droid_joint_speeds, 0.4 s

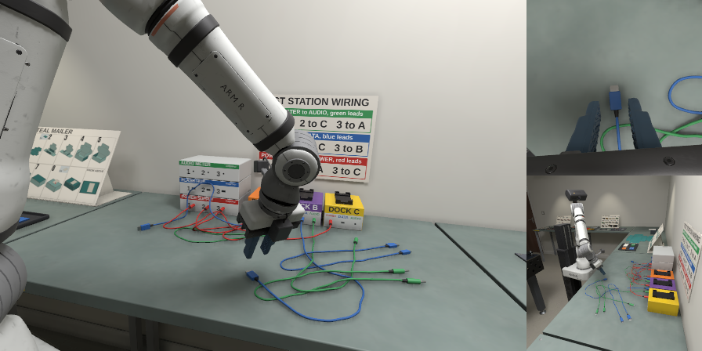R joints 45 13 121 33 56 -121, 416 -212 72, 26 38 -89, 82 -57 -1, 29. Torso joints 400. Base. Camera -42 -416 324, 90 39 -20, 40 -92 4

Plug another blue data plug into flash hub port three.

[-0.05, 0.11, 0.07, -0.04, -0.24, -0.03, 0.74, 0.000, 0.000, 0.000, 0.000]
